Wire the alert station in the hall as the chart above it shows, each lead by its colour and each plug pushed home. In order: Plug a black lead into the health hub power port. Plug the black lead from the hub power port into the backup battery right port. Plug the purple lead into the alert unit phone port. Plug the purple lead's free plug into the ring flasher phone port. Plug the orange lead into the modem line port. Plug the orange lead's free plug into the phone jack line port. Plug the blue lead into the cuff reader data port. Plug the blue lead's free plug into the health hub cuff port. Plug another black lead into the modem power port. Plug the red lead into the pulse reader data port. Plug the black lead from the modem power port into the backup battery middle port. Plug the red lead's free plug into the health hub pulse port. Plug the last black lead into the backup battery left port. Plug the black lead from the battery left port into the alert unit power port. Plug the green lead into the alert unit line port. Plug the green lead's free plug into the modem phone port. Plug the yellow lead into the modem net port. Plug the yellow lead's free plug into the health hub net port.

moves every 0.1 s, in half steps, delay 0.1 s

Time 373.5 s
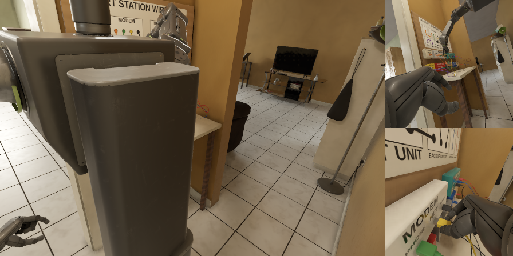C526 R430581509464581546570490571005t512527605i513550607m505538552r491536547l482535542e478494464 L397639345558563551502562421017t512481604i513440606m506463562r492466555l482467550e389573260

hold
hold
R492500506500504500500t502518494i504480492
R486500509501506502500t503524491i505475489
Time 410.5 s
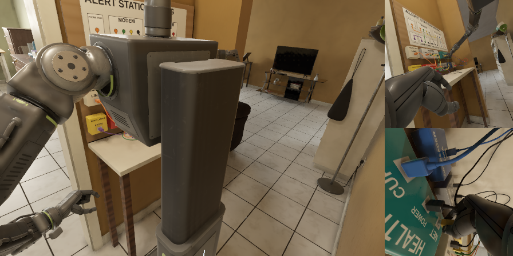C526 R460584546400494504494599486001t508530604i513550606m506538553r491536547l482535543e543531490 L423639372559563551502562421017t512481604i513440606m506463562r492466555l482467550e414573288

R491494509
hold
R491494509
hold
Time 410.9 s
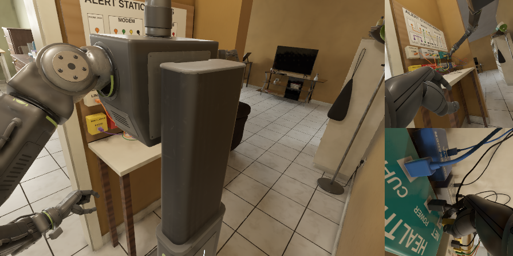C526 R459584546400494504494599486000t508532604i519550607m506538553r491536547l482535543e542531490 L423639372559563551502562421017t512481604i513440606m506463562r492466555l482467550e414573288

hold
hold
R495496504t506514495i497480492
R498496501t506504498i496489495m500499504r500500501l501499502
R500496500t505494500i495500498m500500505r500498505l501499505
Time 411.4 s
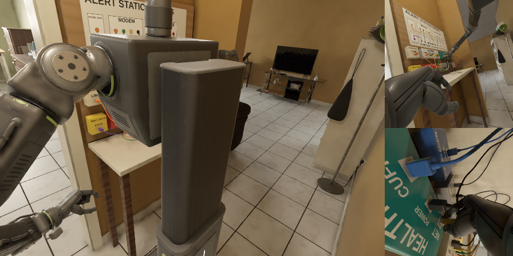C526 R459583546400494504494599486000t508532604i519550607m506538553r491536547l482535543e542531490 L423639372559563551502562421017t512481604i513440606m506463562r492466555l482467550e414573288

R501496497503500501500t505490501i496506499m500498507r500498507l501499506
R507496490510500498500t504491501i498507499m499500506l500499505
R513498485516500492500t501494501i498506499r500500504l500500504
R516500482521500488500t500498500i498502499r500500502l500500502
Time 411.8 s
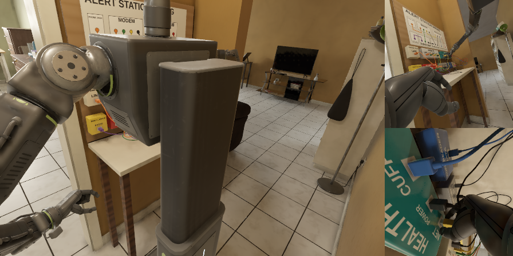C526 R460583546400495504494599490011t513523605i514556605m505536561r491534554l482533549e543531490 L423639372559563551502562421017t512481604i513440606m506463562r492466555l482467550e414573288

R515500484519500489500i499500500m500500501
R508498489513500494500l500500499
Ri500499500
R501498497502500499500i500499500
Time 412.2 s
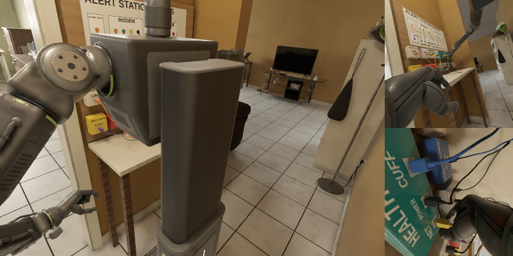C526 R462584544400500504500600500013t513522604i513558605m505537563r491534556l482533550e548529487 L423639372559563551502562421017t512481604i513440606m506463562r492466555l482467550e414573288

Rt500503500i500498500
R498498496t500505500i500496500
Ri500496500
Rt500504500i500496500
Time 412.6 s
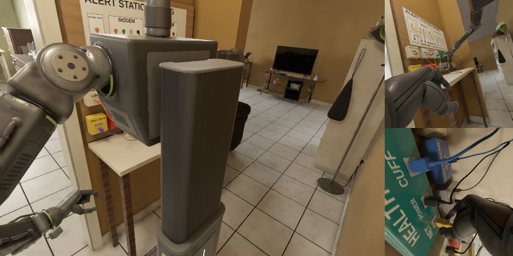C526 R462584544400500504500600500008t513525604i513555605m505537563r491534556l482533550e548529487 L423639372559563551502562421017t512481604i513440606m506463562r492466555l482467550e414573288

Rt500504500i500496500
Rt500504500i501495500
Rt500504500i500499500
Rt500502499i500497499
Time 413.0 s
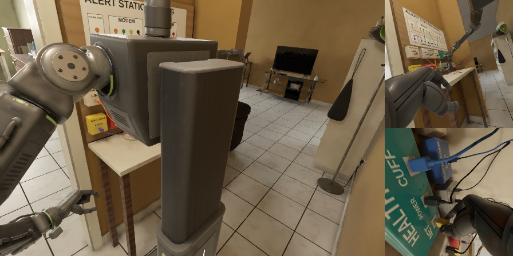C526 R462584544400500504500600500003t513529605i513552606m505537563r491534556l482533550e548529487 L423639372559563551502562421017t512481604i513440606m506463562r492466555l482467550e414573288

Rt500508497i501491497m500500498r500500499l500500499
Rt501513495i502485495m500500497r500500497l501500498
Rt502515494i503484494
R499498498m500500497l501500498
Rr500500498l500500498
Rt501514495m500500497r500500498
R497498499r500500498l500500498
hold
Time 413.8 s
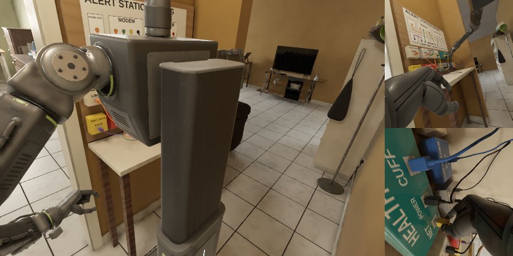C526 R462584544400500504500600500001t513530604i514551605m505537557r491534551l482533546e548529487 L423639372559563551502562421017t512481604i513440606m506463562r492466555l482467550e414573288

R497498499m500500498r500500498l500501498
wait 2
R498496501t502515495i502484494m500500498r500501498l500501498
R499494503
R498494505501500502500
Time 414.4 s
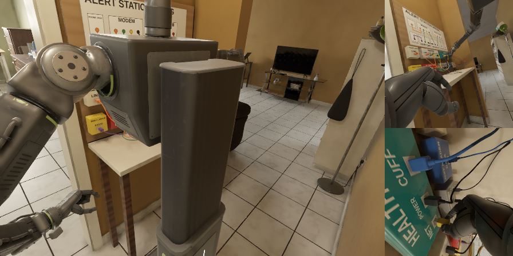C526 R461584544400500504500600500001t513530604i513551605m505537555r492534549l482534544e548529487 L423639372559563551502562421017t512481604i513440606m506463562r492466555l482467550e414573288

R494496507504500503500t503515494m500501499r500501499
R492498506504500505500
R488498508504500505500
R488496508
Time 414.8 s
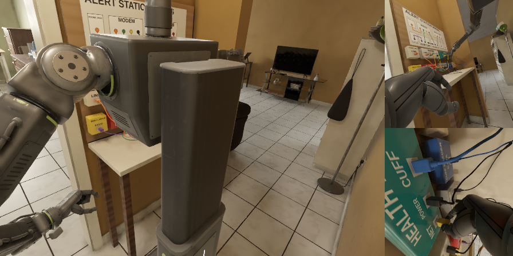C526 R462583545400499504499600501001t513531604i513551605m505538553r492535547l482535543e547530488 L423639372559563551502562421017t512481604i513440606m506463562r492466555l482467550e414573288

R487496506
hold
hold
hold
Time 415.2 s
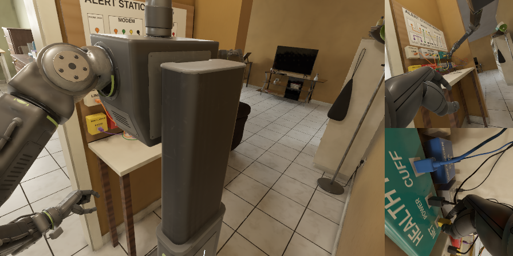C526 R461583545400498504498600502001t512531604i513551605m505538553r492535547l482535543e546530488 L423639372558563551502562421017t512481604i513440606m506463562r492466555l482467550e414573288

hold
hold
R493498503t503515494i503482493r500501500
R491498504
R489498505t504516494
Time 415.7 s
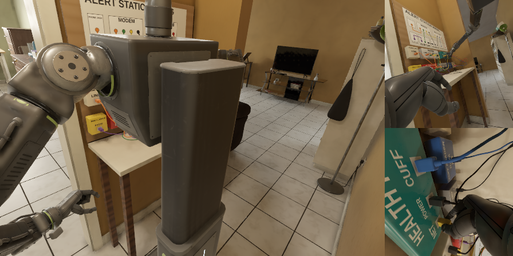C526 R460583546400498504498600502001t512531604i513551605m505538553r492535547l482535543e546530488 L423639372558563551502562421017t512481604i513440606m506463562r492466555l482467550e414573288

R489496505
R489496505
hold
hold
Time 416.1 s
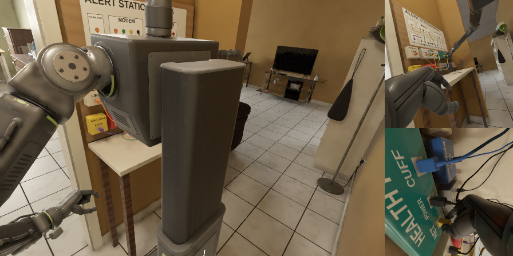C526 R460583546400498503498600502001t512531604i513551605m505538553r492536547l482535543e546530489 L423639372558563551502562421017t512481604i513440606m506463562r492466555l482467550e414573288

R494498501t502508498i501490497
R496498497t501500500i500499500
R498498496t500499500i500501500
Rt500498500i500501500
R502498495t500498500i500502500
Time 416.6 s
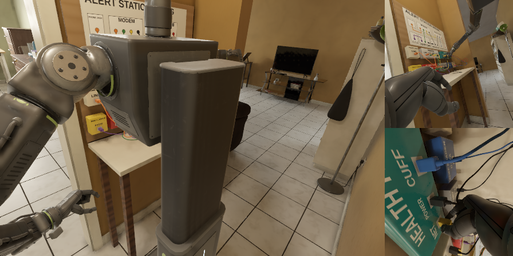C526 R460583546400498504498600502003t512530604i513553606m505538553r492536547l482535543e546530488 L423639372559563551502562421017t512481604i513440606m506463562r492466555l482467550e414573288

R508498494t500498500i500502500
R517498494t500492500i500507499m500499503r500498502l500499503
R525498497t501492500i500505499r500498503
R534498497t501493500i500504500m500499506r500499506l501499505
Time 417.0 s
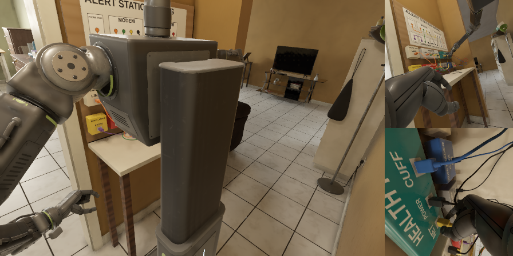C526 R462583546400498504498600502010t512525604i513557605m505537555r492535548l482534544e547530488 L423639372559563551502562421017t512481604i513440606m506463562r492466555l482467550e414573288

R540498495m500499506r500499504
R547496487m500500505r500499503l500500502
R554494475m500500502r500500502l500500501
R565488459m500500502r500500502l500500501
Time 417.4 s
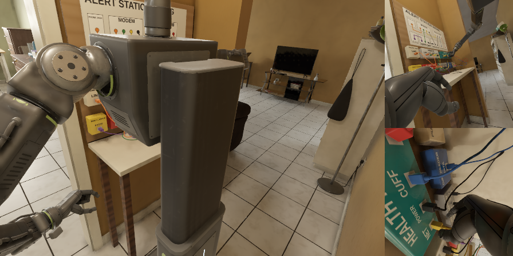C526 R469583545400497504498600502016t513520604i513560606m505536561r492533553l482534548e551529485 L423639372559563551502562421017t512481604i513440606m506463562r492466555l482467550e414573288

R573488439496500497500m500500501
R586506420479504492500r500500501l500500501
R594526409461510487500e565482436
R591534415444518484500e551484443
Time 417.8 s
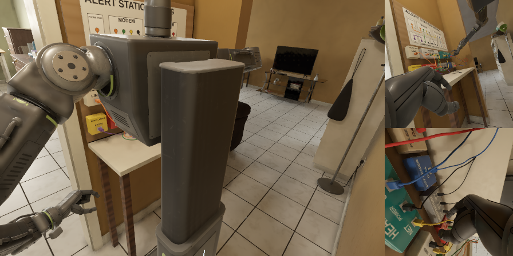C526 R483583534400501506501600495016t513520604i513560606m505536562r492534555l482534549e562526476 L423639372559563551502562421017t512481604i513440606m506463562r492466555l482467550e414573288

R577532429434526482500l500499501
R560534443429532480500
R542540449425534478500
R526544446425534476500
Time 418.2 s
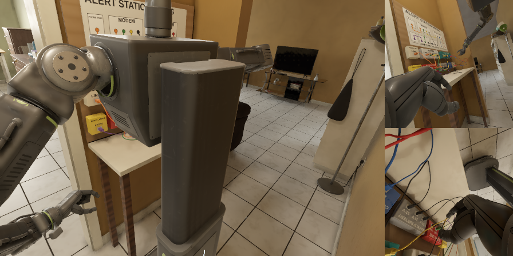C526 R497590522404517520507589456016t513520604i513560606m505536562r492534555l482533550e570522468 L423639372559563551502562421017t512481604i513440606m506463562r492466555l482467550e414573288

R512546437426530473500
R502546428425528471500
R496544420426528469500
R493538415425528467500
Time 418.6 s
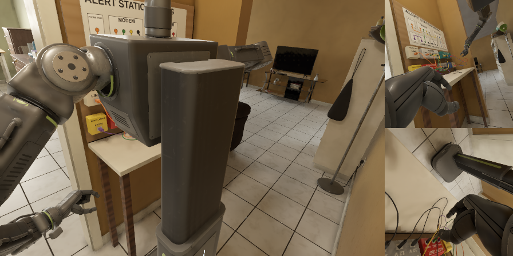C526 R500599511413544524507558419016t513520604i513560606m505536562r492534555l482533550e569520469 L423639372559563551502562421017t512481604i513440606m506463562r492466555l482467550e414573288

R494534412427526466500
R494530408428526463500
R494530403429524461500
R495530401430524455500
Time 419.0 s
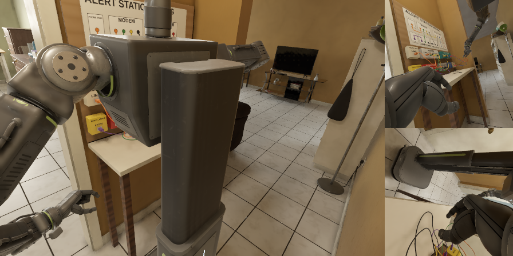C526 R500606494430570511499515401016t513520604i513560606m505536562r492534555l482533550e566521472 L423639372559563551502562421017t512481604i513440606m506463562r492466555l482467550e414573288

R496536398431522453500
R493552400437522450500
R487572402441522446500
R485590401449522442500
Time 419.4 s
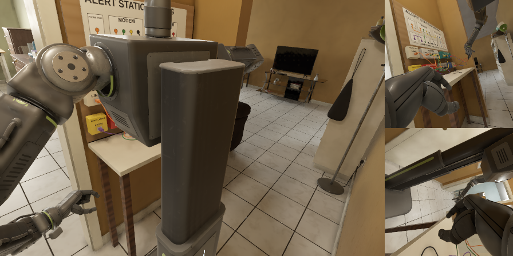C526 R500615475454588487483477404016t513520604i513560606m505536562r492534555l482533550e562524477 L423639372559563551502562421017t512481604i513440606m506463562r492466555l482467550e414573288

R485600401453522442500
R489602397460520444500e433580536
R492602393466518445500e429582529
R497598389473516447500e431584517
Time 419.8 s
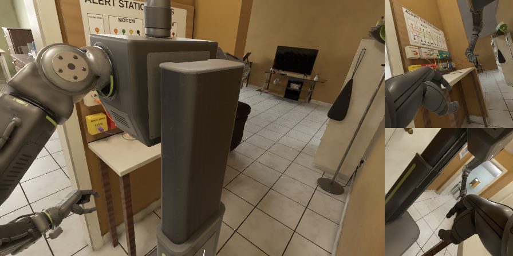C526 R499634456485592464459461418016t513520604i513560606m505536562r492534555l482533550e552539484 L423639372559563551502562421017t512481604i513440606m506463562r492466555l482467550e414573288

R501594385475514447500
R505586383479514450500
R510580385482514451500
R518568392483514455500
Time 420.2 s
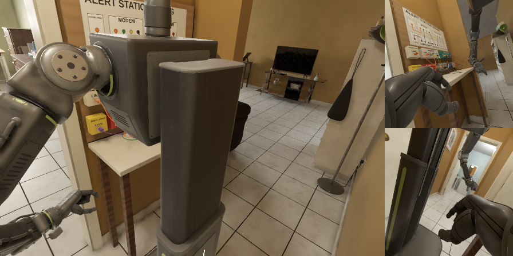C526 R500651434511586450439466428016t513520604i513560606m505536562r492534555l482533550e539555485 L423639372559563551502562421017t512481604i513440606m506463562r492466555l482467550e414573288

R519554403487512458500
R504538429492512464500
R488526455495510469500
R484514479498508481500
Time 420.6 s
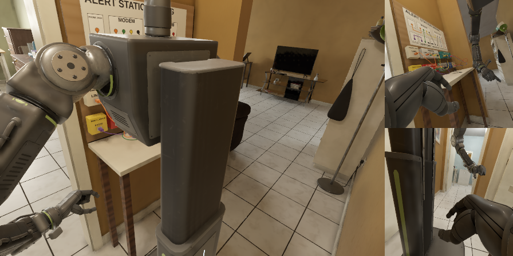C526 R503660418528576442426478436016t513520604i513560606m505536562r492534555l482533550e531567481 L423639372559563551502562421017t512481604i513440606m506463562r492466555l482467550e414573288

R489506492
hold
hold
hold
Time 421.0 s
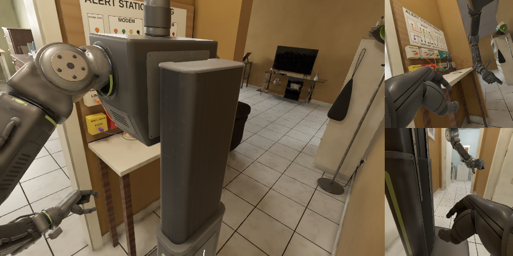C526 R501662416531574441423483438016t513520604i513560606m505536562r492534555l482533550e528570481 L423639372559563551502562421017t512481604i513440606m506463562r492466555l482467550e414573288

R500498500500500500500
hold
hold
hold
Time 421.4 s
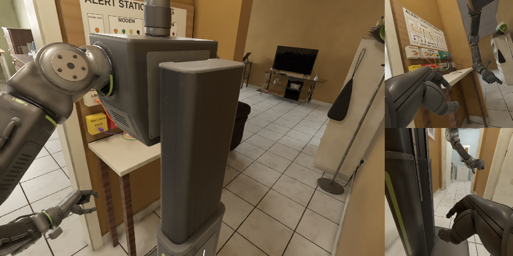C526 R501661416531574441423483438016t513520604i513560606m505536562r492534555l482533550e528569481 L423639372559563551502562421017t512481604i513440606m506463562r492466555l482467550e414573288

R502500499
hold
hold
hold
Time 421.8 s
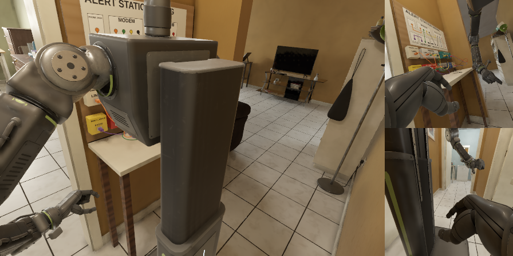C526 R501661416531574441423483438016t513520604i513560606m505536562r492534555l482533550e528569481 L423639372559563551502562421017t512481604i513440606m506463562r492466555l482467550e414573288

done
